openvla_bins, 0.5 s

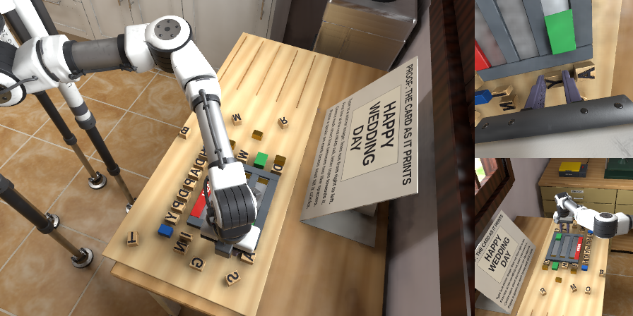R -22 205 681, -7 55 83, 94 32 -13, 29. Base. Camera 710, 7 -56 -82

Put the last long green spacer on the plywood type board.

129 122 120 128 128 128 92 128 128 128
